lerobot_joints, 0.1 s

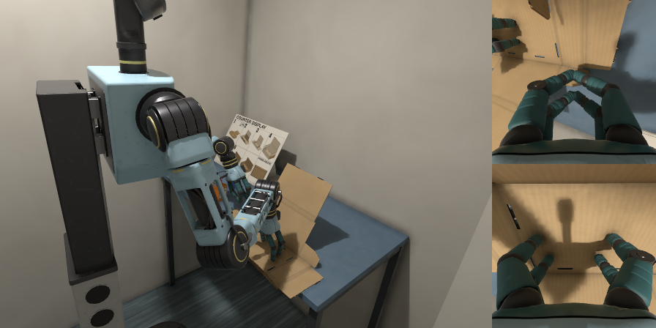R joints 9 21 -36 99 18 -89 -57, 403 -139 818, 10 0 -100, -7 100 -1, 91, tips 18 -52 131, 19 55 130, -19 41 132, -19 -41 132. L joints 25 38 -52 105 48 -65 -40, 445 86 881, 22 -37 -90, 2 93 -38, 0, tips 18 4 129, 19 -5 131, -19 -4 130, -19 5 130. Torso joints 810. Base. Camera -121 -760 1457, 51 76 -39, 84 -54 6
{"right_j1.pos": 8.7, "right_j2.pos": 20.7, "right_j3.pos": -36.5, "right_j4.pos": 99.4, "right_j5.pos": 18.5, "right_j6.pos": -89.2, "right_j7.pos": -56.6, "right_grip.pos": 81, "right_thumb_x.pos": 18.0, "right_thumb_y.pos": -52.3, "right_thumb_z.pos": 131.0, "right_index_x.pos": 18.6, "right_index_y.pos": 54.6, "right_index_z.pos": 130.4, "right_middle_x.pos": -18.6, "right_middle_y.pos": 41.0, "right_middle_z.pos": 132.5, "right_ring_x.pos": -18.6, "right_ring_y.pos": -41.1, "right_ring_z.pos": 132.2, "left_j1.pos": 25.5, "left_j2.pos": 37.8, "left_j3.pos": -52.4, "left_j4.pos": 104.5, "left_j5.pos": 47.7, "left_j6.pos": -65.3, "left_j7.pos": -40.5, "left_grip.pos": 0, "left_thumb_x.pos": 18.3, "left_thumb_y.pos": 4.0, "left_thumb_z.pos": 128.9, "left_index_x.pos": 18.6, "left_index_y.pos": -4.7, "left_index_z.pos": 130.6, "left_middle_x.pos": -18.6, "left_middle_y.pos": -4.2, "left_middle_z.pos": 130.2, "left_ring_x.pos": -18.6, "left_ring_y.pos": 4.6, "left_ring_z.pos": 130.1, "t1.pos": 810.2, "forward.pos": 0.0, "left.pos": 0.0, "turn_left.pos": 0.0}

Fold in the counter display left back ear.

{"right_j1.pos": 8.2, "right_j2.pos": 20.9, "right_j3.pos": -36.6, "right_j4.pos": 98.5, "right_j5.pos": 18.1, "right_j6.pos": -87.5, "right_j7.pos": -56.7, "right_grip.pos": 68, "right_thumb_x.pos": 18.5, "right_thumb_y.pos": -49.8, "right_thumb_z.pos": 131.5, "right_index_x.pos": 18.6, "right_index_y.pos": 48.1, "right_index_z.pos": 131.9, "right_middle_x.pos": -18.6, "right_middle_y.pos": 48.6, "right_middle_z.pos": 132.0, "right_ring_x.pos": -18.6, "right_ring_y.pos": -48.2, "right_ring_z.pos": 131.7, "left_j1.pos": 35.6, "left_j2.pos": 25.8, "left_j3.pos": -53.4, "left_j4.pos": 80.6, "left_j5.pos": 51.9, "left_j6.pos": -64.5, "left_j7.pos": -50.8, "left_grip.pos": 0, "left_thumb_x.pos": 18.9, "left_thumb_y.pos": -24.2, "left_thumb_z.pos": 107.3, "left_index_x.pos": 18.6, "left_index_y.pos": 38.0, "left_index_z.pos": 89.7, "left_middle_x.pos": -18.6, "left_middle_y.pos": 37.5, "left_middle_z.pos": 90.1, "left_ring_x.pos": -18.6, "left_ring_y.pos": -37.1, "left_ring_z.pos": 90.8, "t1.pos": 809.4, "forward.pos": -0.1, "left.pos": 0.0, "turn_left.pos": 0.0}
